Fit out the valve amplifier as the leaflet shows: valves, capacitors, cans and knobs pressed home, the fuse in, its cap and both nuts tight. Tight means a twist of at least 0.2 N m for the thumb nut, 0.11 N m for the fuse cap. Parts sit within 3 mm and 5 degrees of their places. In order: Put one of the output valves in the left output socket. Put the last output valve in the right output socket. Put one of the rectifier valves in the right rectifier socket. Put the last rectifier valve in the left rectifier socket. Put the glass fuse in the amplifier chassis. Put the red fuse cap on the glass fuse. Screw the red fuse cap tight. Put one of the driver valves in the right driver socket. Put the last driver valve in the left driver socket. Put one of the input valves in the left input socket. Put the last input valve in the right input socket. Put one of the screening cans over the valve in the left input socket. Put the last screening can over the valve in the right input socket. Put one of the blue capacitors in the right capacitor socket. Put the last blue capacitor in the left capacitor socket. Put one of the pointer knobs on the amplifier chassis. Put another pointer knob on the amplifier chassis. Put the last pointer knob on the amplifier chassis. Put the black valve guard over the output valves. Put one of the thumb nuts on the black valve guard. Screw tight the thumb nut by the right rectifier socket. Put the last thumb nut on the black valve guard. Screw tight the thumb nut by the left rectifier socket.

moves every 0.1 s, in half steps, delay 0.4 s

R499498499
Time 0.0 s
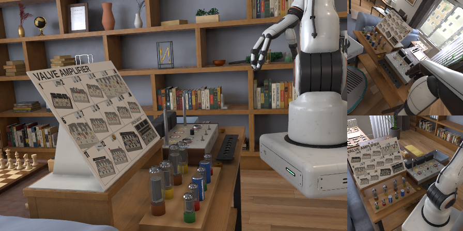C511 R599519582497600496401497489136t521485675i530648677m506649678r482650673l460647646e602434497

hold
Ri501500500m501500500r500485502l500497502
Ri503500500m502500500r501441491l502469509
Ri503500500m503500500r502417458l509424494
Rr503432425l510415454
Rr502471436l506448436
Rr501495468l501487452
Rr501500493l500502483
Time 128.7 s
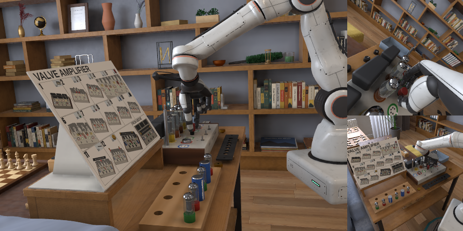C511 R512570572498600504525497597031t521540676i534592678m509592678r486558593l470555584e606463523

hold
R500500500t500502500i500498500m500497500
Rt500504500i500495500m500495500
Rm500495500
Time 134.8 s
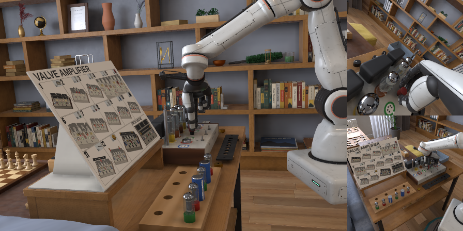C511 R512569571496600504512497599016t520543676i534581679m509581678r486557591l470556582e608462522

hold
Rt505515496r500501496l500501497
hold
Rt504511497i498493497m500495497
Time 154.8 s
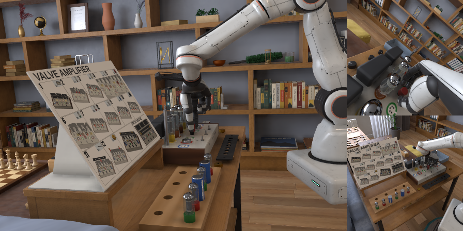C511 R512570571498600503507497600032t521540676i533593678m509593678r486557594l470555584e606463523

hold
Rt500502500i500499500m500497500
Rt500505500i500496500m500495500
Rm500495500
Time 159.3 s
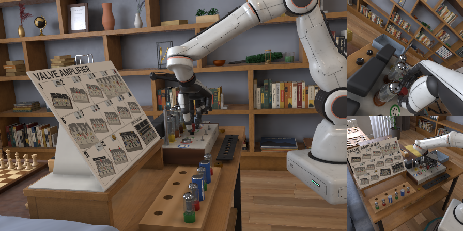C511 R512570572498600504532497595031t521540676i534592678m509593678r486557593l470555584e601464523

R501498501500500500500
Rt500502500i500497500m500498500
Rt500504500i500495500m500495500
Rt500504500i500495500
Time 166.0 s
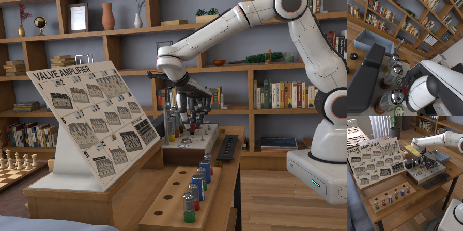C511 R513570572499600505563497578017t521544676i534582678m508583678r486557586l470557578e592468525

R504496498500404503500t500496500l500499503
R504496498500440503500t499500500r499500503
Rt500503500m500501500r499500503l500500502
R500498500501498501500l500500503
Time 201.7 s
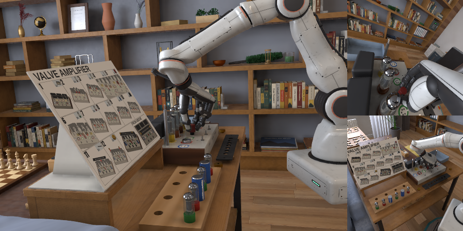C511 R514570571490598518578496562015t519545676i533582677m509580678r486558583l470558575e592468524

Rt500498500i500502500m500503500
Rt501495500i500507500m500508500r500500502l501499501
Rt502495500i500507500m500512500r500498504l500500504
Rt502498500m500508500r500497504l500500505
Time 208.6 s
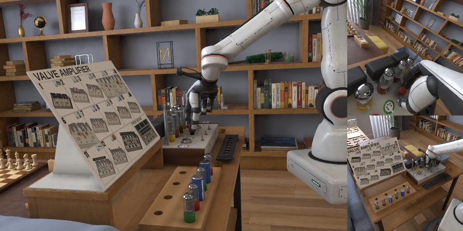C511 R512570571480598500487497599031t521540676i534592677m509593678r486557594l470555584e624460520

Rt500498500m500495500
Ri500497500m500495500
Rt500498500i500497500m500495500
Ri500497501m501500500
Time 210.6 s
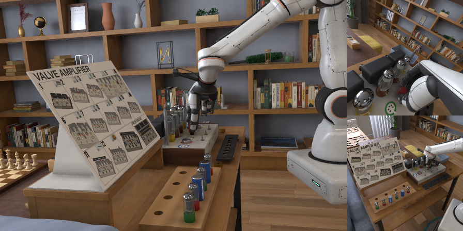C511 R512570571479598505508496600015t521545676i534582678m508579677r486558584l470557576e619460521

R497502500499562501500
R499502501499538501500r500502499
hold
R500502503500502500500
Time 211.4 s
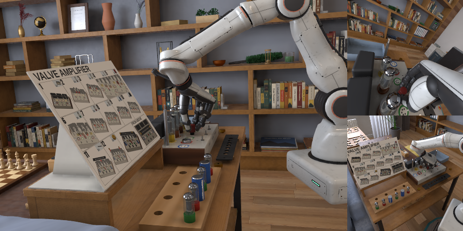C511 R514570571490598518578497563014t519545676i534581678m508580678r486561580l469559572e593467524

Rt500499500i500501500m500501500
Rt500499500m500502500
Rt500499500i500502500m500502500
Rt500498500i500503500m500503500
Rt501495500i500508500m500508501r500499502l500499502
Rt502494500i500508500m501513500r500500505
Rt502497500m501509500r500499506l501497507
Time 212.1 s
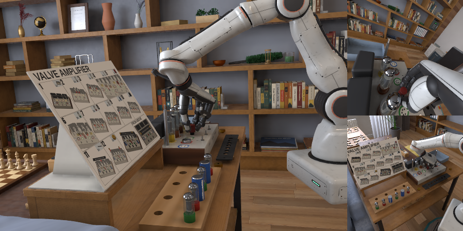C511 R514571571490598518578497562018t519542676i534583678m508581677r486561580l469559572e592468524

Rt501502500m501504500r500495506l501498504
R503498500500494503500i500501500r500496506l501497505
R504496501503460506500m500499500r500499507l501498504
R509496502508424510500
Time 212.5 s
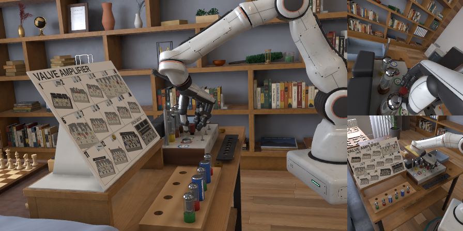C511 R514571572490598518578497562033t520537676i534591678m508592678r486560583l469558574e592468524

R510496501508412512500r500500503l501500502
R509496502506418514500r500500501l500501502
R507496504503424514500
R507498504502430513500l500501502
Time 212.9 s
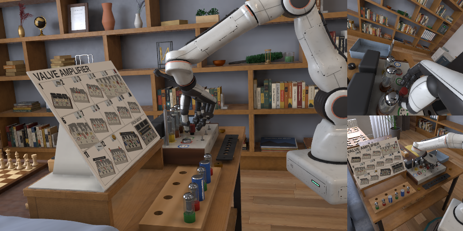C511 R513571572483597517563497577032t521540676i534592678m509593678r486557592l470554581e597466523

R507498504501434511500
R503496503500456508500
R503494503500482506500i500499500m500499500
Rt500504500i500495500m500495500
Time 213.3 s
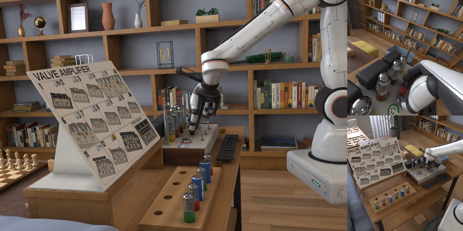C511 R512570571467594504507498600032t521540676i534592678m509593678r486557594l470555584e622460520

hold
Rt500504500i500495500m500495500
R500500500t500503500i500495500m500495500
Rt500499500i500495500m500495500
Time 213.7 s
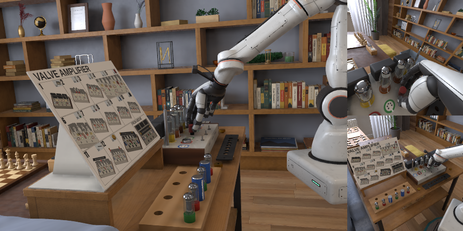C511 R512570571463593495480498598031t521540676i534592678m509592678r486557594l470556585e633460518

R500500500500502500500i500498500m500495500
R501500499500520500500i499500500m500495500
R501502496500544500500t500502500i499498500m500499500
R500502494501560499500t501513497i499492498m500495497r500500498l500500498
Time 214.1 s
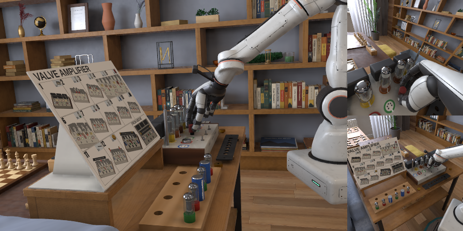C511 R512570571462593495480497598020t521544676i534586678m509585678r486557594l470556585e633460518

R498502493501564499500t503524493i498487496m499491495r500500496l501500496
R498502493499564499500t504530490i497485494m499488494r500500496
R497502494499562499500r500500496l501501496
R496502496499562499500i497485495m499487494r500500496l501501496
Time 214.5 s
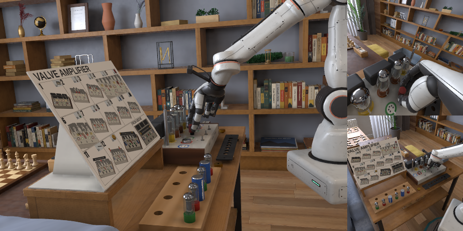C511 R513570571462592501496497600020t521542676i534585679m509582678r486557594l470556585e630459519

R496502496499564499500t506529491r500500496
R494502497499564499500r500501496l500501497
R494502497499562501500t507529490m500487494r499501496l500501497
R497502500499542501500
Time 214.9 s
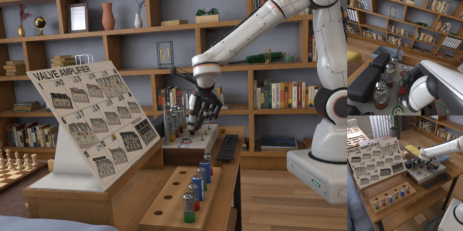C511 R514570571468592521548497587015t519545676i533583678m508581677r486557588l470556579e615461520

R497502503499518501500i498485494r499501497l500501497
R499502504
hold
Rt507526492i497487495m499487494r500501499l500501499
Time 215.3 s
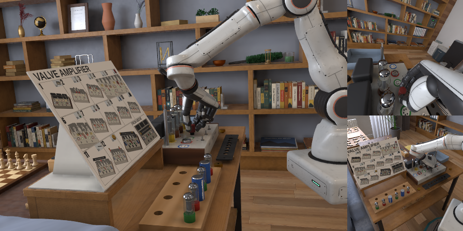C511 R515570571480593532580497560015t518545676i533583678m508581678r486558584l470558576e596466521

R499502504500500500500t503512497i499494498m500494497
Rt500499500i500501500m500501500r500500501l500500501
Ri500501500r500499501
Rt500499500i500501500m500502500
Rt501498500i500502500m500503500
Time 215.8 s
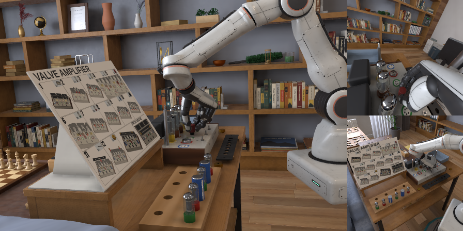C511 R515570570482593533585497553015t518545676i534582678m509581678r486558581l469559573e594467522

Rt501497500i500504500m500505501
Rt502494500i500508500m500511500r500499503l501497504
Rt503495500m500508500r500499508l500499505
Rt502498501l501498507
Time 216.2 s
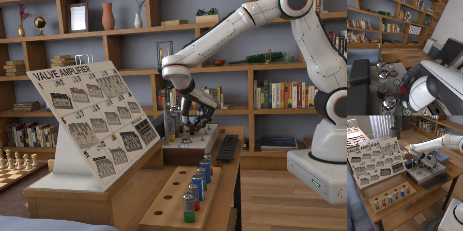C511 R515570571482593533585497553019t518543676i534584678m508582677r486558582l469559574e593467522

R503498500500498500500t501502500r500499505l501499505
R504498501500470500500t501503500i499500500r500500503l501498504
R506498505500428500500r500500503l500500503
R509496508499410501500l500500502
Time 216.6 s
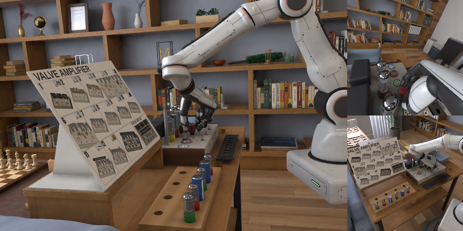C511 R515570571482593533585497553031t519539676i534590678m508591678r486557584l469557576e593467522

R509496505499410501500r500501502
R506496505501412501500
R506496505501416501500
R505496507500422500500
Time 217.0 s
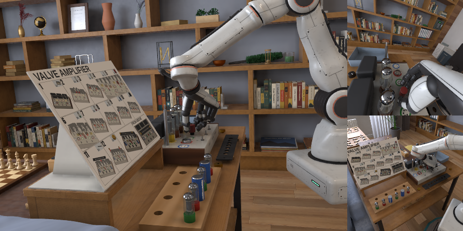C511 R514571571475593527568497573032t521540676i533592678m508593678r486556592l470555583e602464521

R503496506500442503500
R503496503500472503500
Rt500504500i500494499m500495500
hold
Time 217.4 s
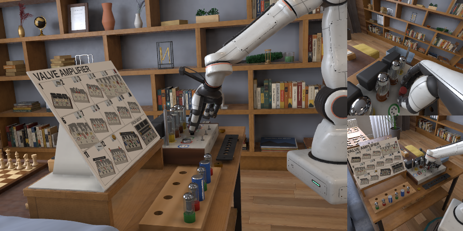C511 R513571571463593505507497600031t521540676i533592678m508593678r486557593l470555584e626460520

Rt500504500i500495500m500495500
Rt500504500i500496500m500495500
Rt500499500i500496500m500495500
Ri500501500m500495500
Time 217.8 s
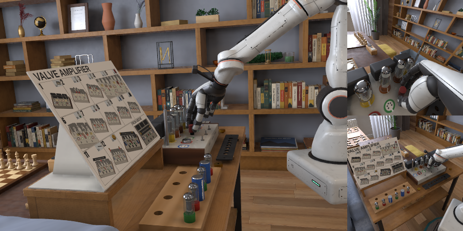C511 R512570571463593494480498598029t521541676i533591678m508592678r486557594l470555584e633460518

R501500499500514500500i500501500m500495500
R501500496500540500500m500495500
R500500494500558500500m500499500
R497502494501562499500t501511497i499494498m500496497r500500499l501500499
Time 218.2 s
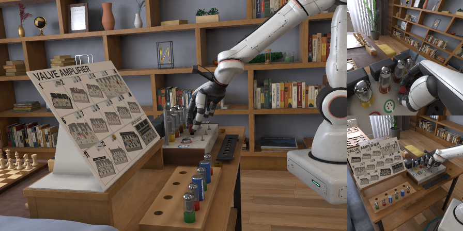C511 R512570571463593495480498598020t521544677i534586678m508584678r486557594l470555584e633460518

R495502493501562499500t502522494i498489497m500491495r500500496l501501496
R497502494499564499500t504530490i498486495m499487493
R496502496499562499500r500500496l501501496
R496502496499562499500t506529491m499486494r500500496l501501497
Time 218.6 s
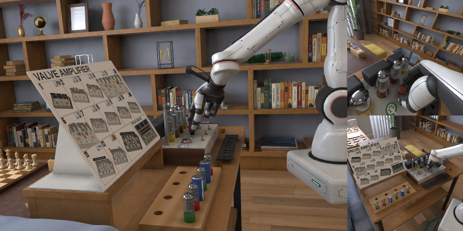C511 R513570571462592505506498600021t521542677i534587678m509581679r486557594l470555584e628459520

R497502497499562499500r500500496l500501497
R496502499500562500500r500501496l500500497
R497502500500548500500t507529490r500501496l500501497
R497502503499524501500
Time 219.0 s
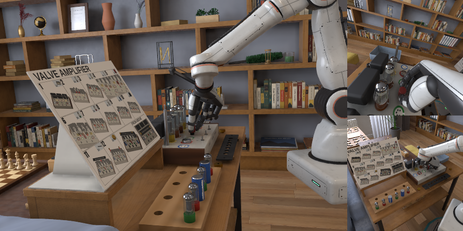C511 R514570571469593522552497585015t519545676i533583677m508580677r486557589l470557580e611461520

Rr499501496l500501497
hold
Rt509528491m499486493r499502498l500501498
Rt504515496i499494498m500493497r500501500l500501500
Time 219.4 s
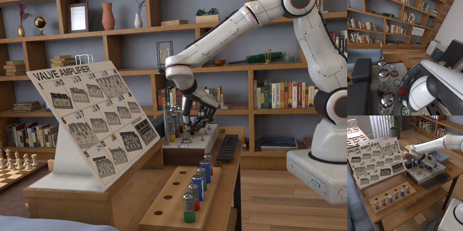C511 R515570570482593533583496555015t518545676i534583677m508580678r486558584l470558576e594467521

Rt499500500i500499500m501500500r500499502l500500501
Rt500499500i500501500m500501500
R500502506500500500500t500499500i500502500m500502500l501499501
Rt501499500i500502500m500503500
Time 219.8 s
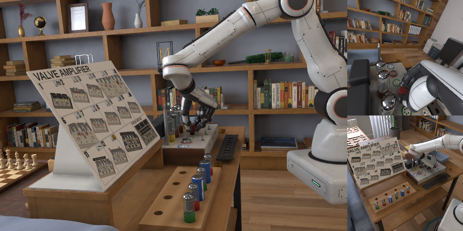C511 R515570570482593533585497553015t518545676i534583677m508580678r486559580l469559573e594467521

Rt501498500i500503500m500504501
R501500501t502495500i500505500m500512500r500499503l500499502
Rt503495500i500505500r500500505
Rt503497500i500504500m500506499r500499505l501498508
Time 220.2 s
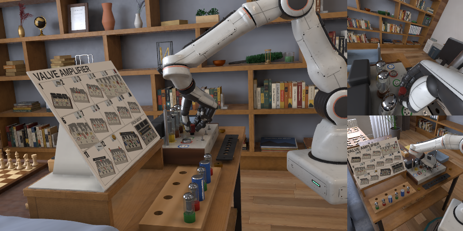C511 R515570571482593533585497553019t518543676i534585677m508581678r486558582l469559574e594467522

Rt502501500m501501500
R503498503500476500500t501503500r500500503l501499506
R506498505500436500500r500500503
R509496505499412501500r500500503l500500502
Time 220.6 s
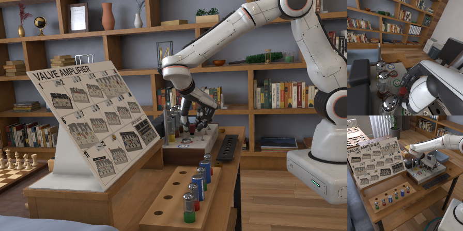C511 R515570571482593533585497553032t520538676i534590678m508592678r486557585l469557576e593467522

R509496505499408501500r500500503
R507496507501412501500
R505496507501418501500r500501502
R503496506500420500500
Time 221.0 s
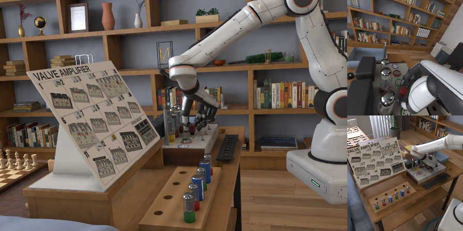C511 R514571571478593530576497565032t521539676i534592677m509593678r486557589l470556583e601464521

R503496506500434503500r500500501
R503496503500466503500
Rt500503500i500497500m500496500
R500498500501500501500t500504500m500495500
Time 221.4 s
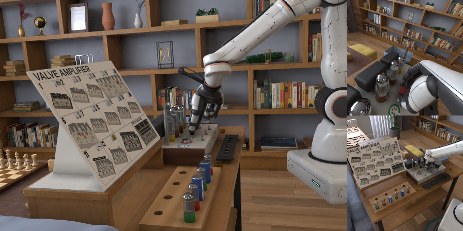C511 R513571571464593509518497598031t521540676i534592678m509593678r486557593l470556585e625460520

Ri500497500m500495500
Rt500503500i500497500m500495500
Rt500498500i500497500m500495500
Ri500497500m500495500
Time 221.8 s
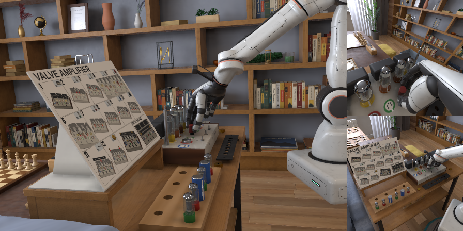C511 R512570571463593494480498598030t522541676i534591678m509592678r486557594l470556585e633460518

Ri500496500m500495500
Rm500495500
Rt500503500i499500500m499498499
Rt501515497i498495498m499494497r500501497l500500497
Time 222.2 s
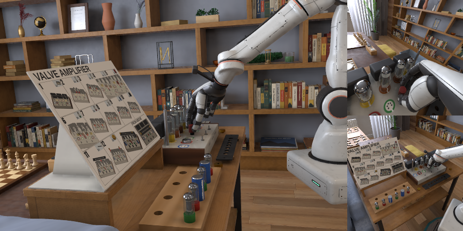C511 R512570571463593495480497598022t522543676i534587678m509585678r486557594l470556585e633460518

Rt502525492i498490496m499489494r500500496l501500496
Rt502526491i498488496m499488494r500500496l501501496
R501500499500510500500t502517494i499492497m500491495r500500496l501501496
R501500496500534500500t502517495r500500496
R501500496500554500500r500501496l500501497
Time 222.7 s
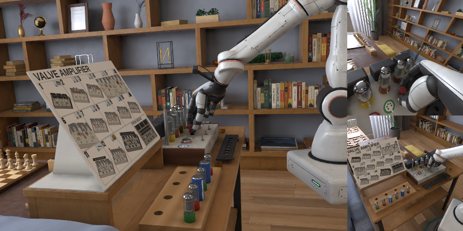C511 R512570571463593495480497598018t521544676i533585678m509581678r486557593l470556584e633460518

R500500494500562500500t502520494i498490497m499489495r500501496l500501497
R498500496499562499500t502523493i498489497m499488495r500501496l500501497
R498500496499562499500t503526491i498488496m499487494r499501496l500501497
R497500497499562499500r499501497l500501497
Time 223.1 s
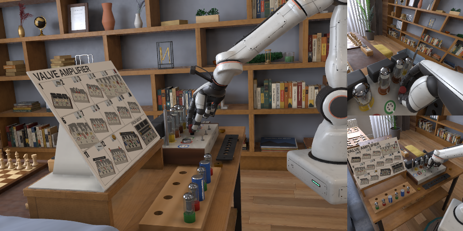C511 R513570571462593500492497600016t521545676i534585677m509582678r486557588l470557579e631460519

R497500497499564499500r499501497
R497500497497562500500r500502498
R496500499499562501500
R497500500500552500500
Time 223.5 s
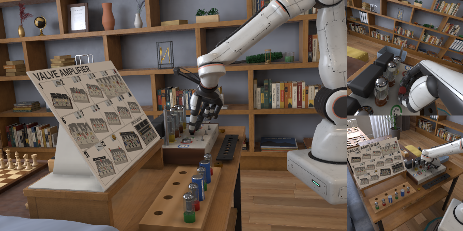C511 R514570571465592515533497594016t520545676i534584677m509581677r486558583l470558575e616460520

R499500501499528499500
Rt507526492r499501499
R502500504499500501500
hold
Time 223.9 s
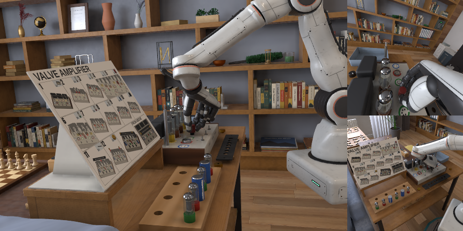C511 R515570571478593531577497563016t519545675i534583677m509581678r486560580l469559573e598465521

Rt504516495i498493497m499492496
Rt500503499i500499499m500499499
Rt500499500i500501500m500501500
Rt500499500i500501500m500502500
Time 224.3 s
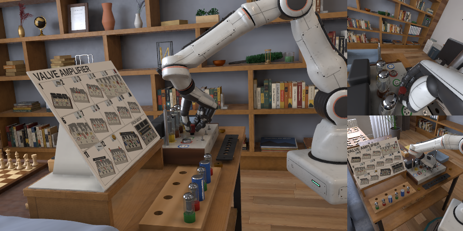C511 R515570570483593533585497553016t520545676i534583677m509581678r485561580l469559573e593467522

Rt500499500i500502500m500503500
Rt500498500i500503500m500503500
Rt501495500i500506500m500509500r501498503l501498503
Rt502495501i500505501r500499505l501496504
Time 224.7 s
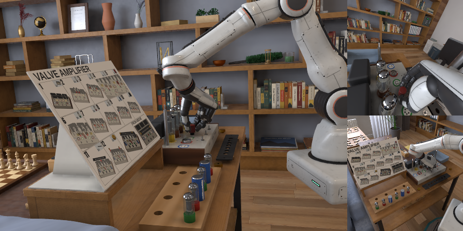C511 R515570570483593533585497553018t519544676i534584677m509582677r485561580l469559572e593467522

Rt502497501i500504501m500506501r501496507l501498507
Rt501501501r500498508l500499505
R503498503500484500500t501503500r500499506
R504498504500446500500r499501505l500500502
